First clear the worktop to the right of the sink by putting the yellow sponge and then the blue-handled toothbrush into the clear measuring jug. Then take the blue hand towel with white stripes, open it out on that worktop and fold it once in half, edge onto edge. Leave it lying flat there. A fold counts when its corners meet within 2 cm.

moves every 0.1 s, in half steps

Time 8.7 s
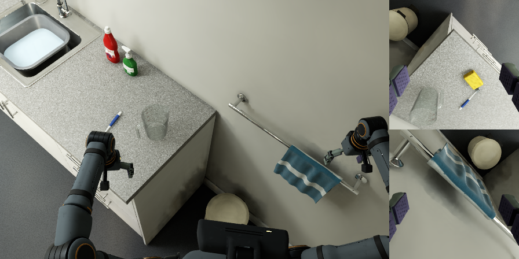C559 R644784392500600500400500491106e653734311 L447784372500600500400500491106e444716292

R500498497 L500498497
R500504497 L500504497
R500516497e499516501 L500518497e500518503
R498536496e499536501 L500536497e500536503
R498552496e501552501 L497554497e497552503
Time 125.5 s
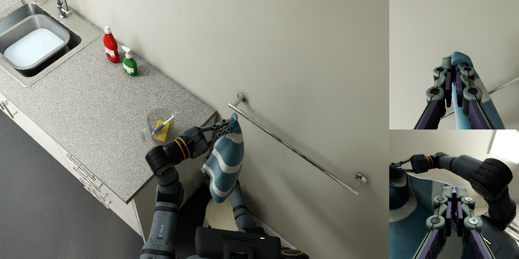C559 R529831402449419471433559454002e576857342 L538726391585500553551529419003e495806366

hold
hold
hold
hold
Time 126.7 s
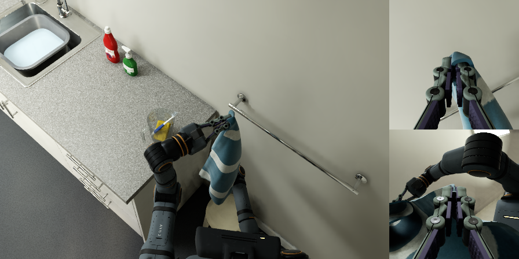C559 R529830396435433466488554417002e578861336 L536728395584501555551534421003e493807366

R498486451429438432500 L475512531508494509500
R497486452424436438500 L468516533509492511500
R497486455418434441500 L458520535511490515500
R496486459416434444500 L448524537513488519500
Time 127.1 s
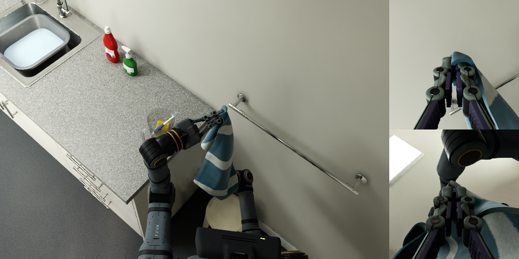C559 R528828388424444467535507407002e580865326 L530731402581504559552542425003e487809366

R498484463413434444500 L437530532514486523500
R499484465412438446500 L425536527516484527500
R501482466411442443500 L411544520516482533500
R501482469411448440500 L399550515517480539500
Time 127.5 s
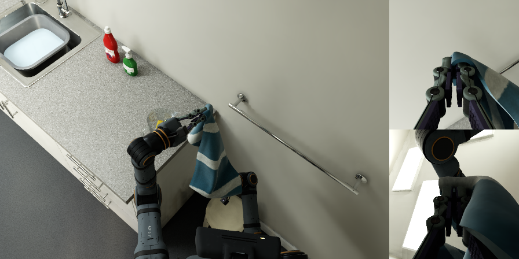C559 R528825382418453467557447437002e581867321 L517738407574511567550557435003e476811365

R501480472410454439500 L389558508514478544500
R501480474407458439500 L383564503511476547500
R503480476404462442500 L378570499506476551500
R501480477403464444500 L377574498502476552500
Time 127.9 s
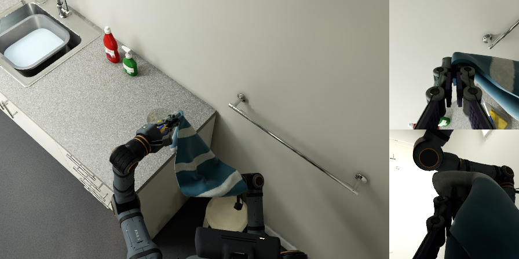C559 R528822378412465469539408492002e583868319 L496749408558525577540574446003e456814359

R502480480400468447500 L374578498495478551500
R503480481399470448500 L374580498490480550500
R502480483396474448500 L374586495485480548500
R503480484395476450500 L372590491480482547500
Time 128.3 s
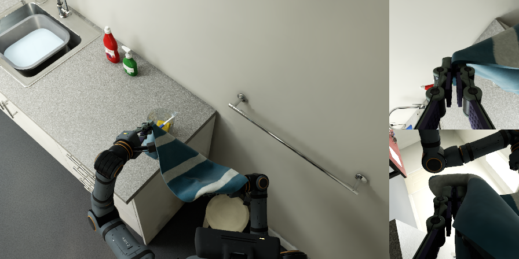C559 R528819375407476471506415552002e585868318 L474764408539544581524580445003e439816347

R502480486395478453500 L369594483475482547500
R503482487398482455500 L367594476470484546500
R502484489416488463500 L372592470467486543500
R504486490437494471500 L380586464466488539500
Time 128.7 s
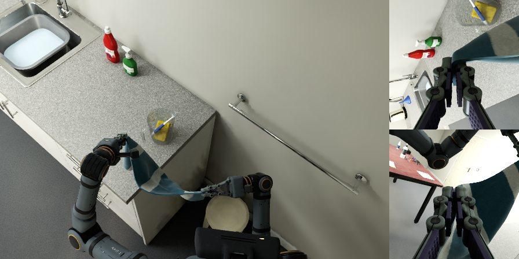C559 R528816373405484474483458589002e586868319 L450780405517564575509574434003e425816332

R502486491468498482500 L391576460467488532500
R504486493491502489500 L404566458469490529500
R504488493504502493500 L418554460472492523500
R502490494508504494500 L432544462476494519500
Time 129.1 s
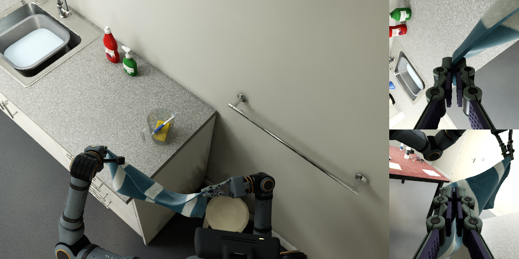C559 R528814372404488476481466592002e587868320 L435791400503577564502564423003e418813319

R504492496508502497500 L448532468480494514500
R503492497507502498500 L462524474485496511500
L478512483491498508500
R503496497
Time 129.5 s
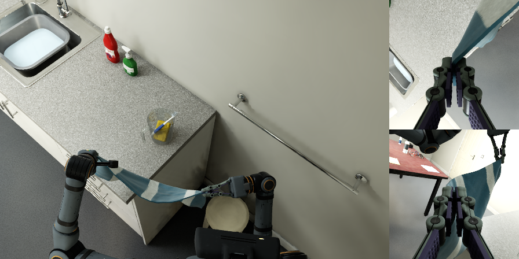C559 R528813372403491477481462591002e587868321 L427796395496583556499556417003e415811314

hold
hold
hold
hold
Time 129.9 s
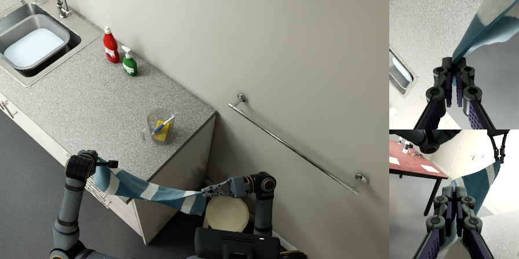C559 R528813372403491477481462591002e587868321 L427796395495583556499556417003e415811314

hold
R504498498 L505498497
hold
hold
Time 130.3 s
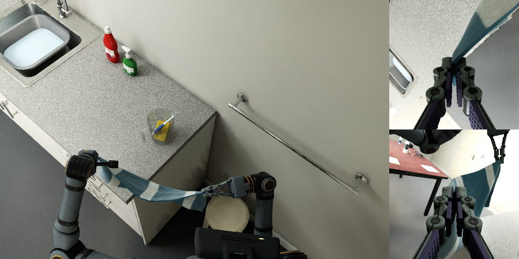C559 R528813372403491477481462591002e587868321 L427796395495583556499556417003e415811314

hold
hold
R503500497
hold
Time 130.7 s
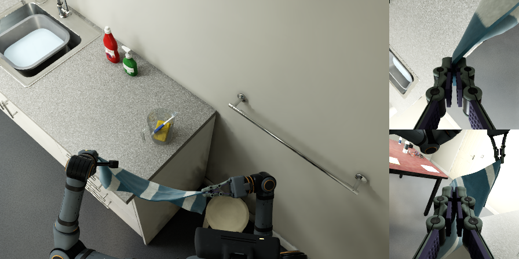C559 R528813372403491477481462591002e588868321 L427796395495583556499556417003e415811314

hold
hold
hold
hold
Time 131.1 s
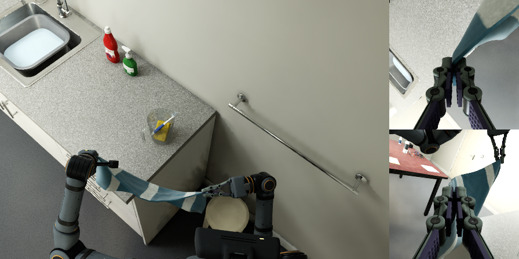C559 R528813372403491477482462591002e588868321 L427796395495583556499556417003e415811314

hold
hold
hold
hold
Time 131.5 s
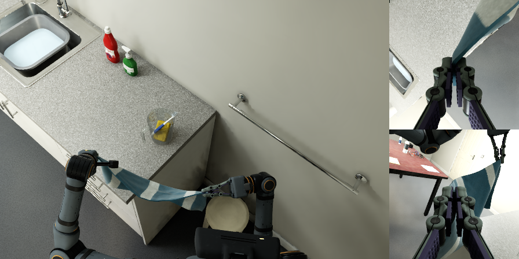C559 R528813372403491477481462591002e588868321 L427796395495583556499556417003e415811314

hold
hold
hold
hold
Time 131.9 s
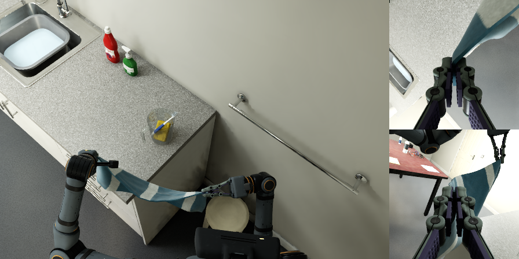C559 R528813372403491477481462591002e588868321 L427796395495583556499556417003e415811314

hold
hold
hold
hold
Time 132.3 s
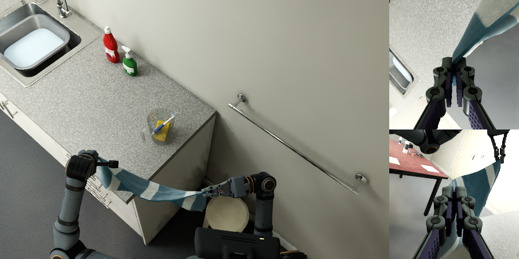C559 R528813372403491477481462591002e588868321 L427796395495583556499556417003e415811314

hold
hold
hold
hold
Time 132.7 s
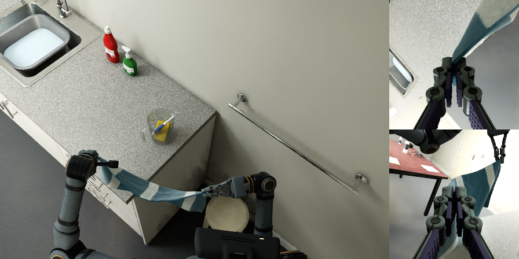C559 R528813372403491477481462591002e588868321 L427796395495583556499556417003e415811314

hold
hold
hold
hold
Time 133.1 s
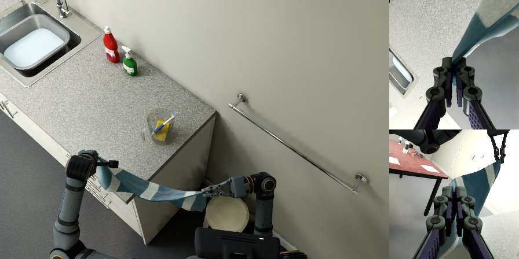C559 R528813372403491477481462591002e588868321 L427796395495583556499556417003e415811314

hold
hold
hold
hold
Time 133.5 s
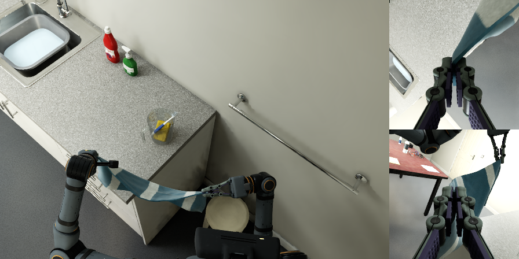C559 R528813372403491477481462591002e588868321 L427796395495583556499556417003e415811314

hold
hold
hold
hold
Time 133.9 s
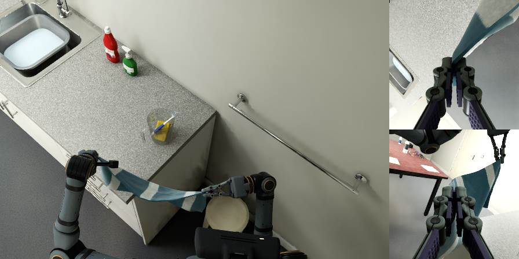C559 R528813372403491477481462591002e588868321 L427796395495583556499556417003e415811314

hold
hold
hold
hold
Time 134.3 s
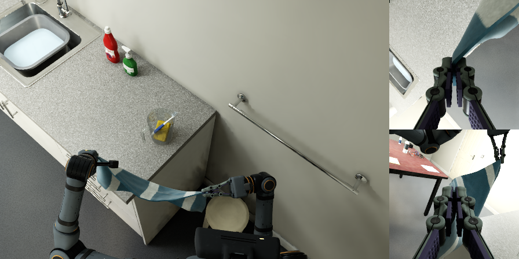C559 R528813372403491477482462591002e588868321 L427796395495583556499556417003e415811314

hold
hold
hold
hold
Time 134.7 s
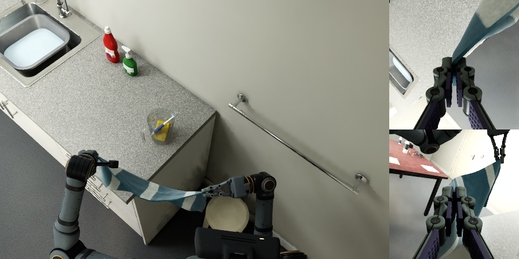C559 R528813372403491477482462591002e588868321 L427796395495583556499556417003e415811314

hold
hold
L502498494
R505496494 L498502487496502502500
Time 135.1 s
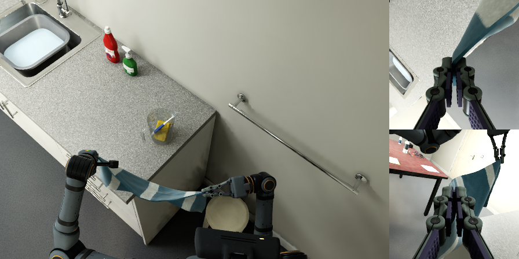C559 R528813372403491477481462591002e588868321 L427796395495583556499556417003e415811314

R508494488503500500500 L493506478495504503500
R510494482 L487510467489504506500
R511494478504500501500 L482518457485506508500
R514494475 L477526453478508510500
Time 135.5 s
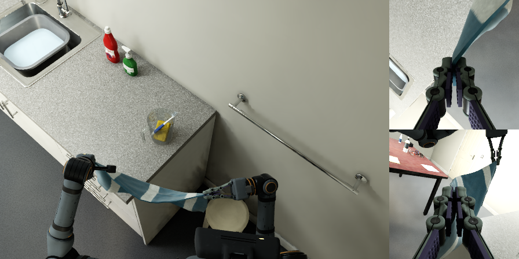C559 R529812369403492477482461590002e590868320 L424799390493586550495550414003e413807307

R514498475503500503500 L473536455472508510500
R506510484500500500500 L474546463471510509500
R496522496497500497500 L473556473471510506500
R486542504490498494500 L473564479472512502500
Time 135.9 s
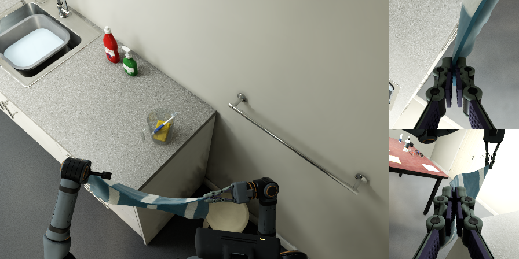C559 R530814367403492477482460590002e591869316 L420806385492592538488537408003e412805302

R482558505484498491500 L475570483473512500500
R485566505481498488500 L482572487479510500500
R489568504478498489500 L487572491483508501500
R493564505480498490500 L491566498489506501500
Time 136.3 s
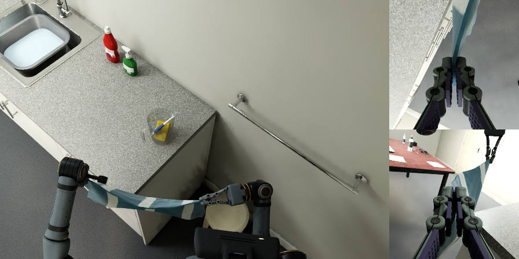C559 R526826368403495476479473594002e586869312 L415820384494597524482523404003e412806301

R496558504481500491500 L493560502492506501500
R495552506484500491500 L495552506
R496544504485500492500 L498544506499504501500
R497534503488500495500 L499532504499504501500
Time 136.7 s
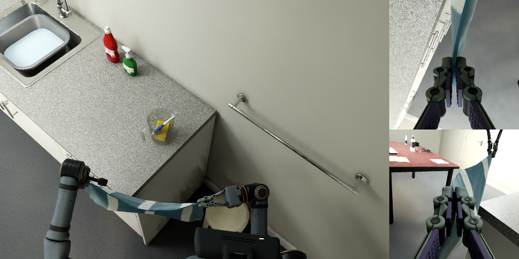C559 R525835370403497477478483596002e584869308 L414830385494597522479520404003e412807299

R501524501491500498500 L500520503
R503514500494500498500 L503510500
hold
L503500497
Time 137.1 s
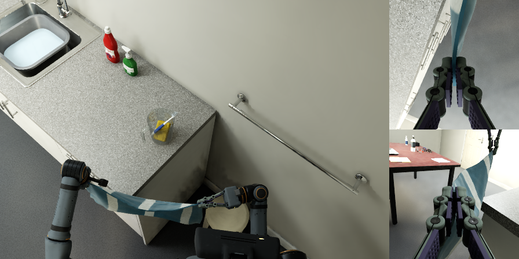C559 R525838370403497477477487596002e585869308 L414832386494598521478520404003e412809299

hold
hold
hold
hold
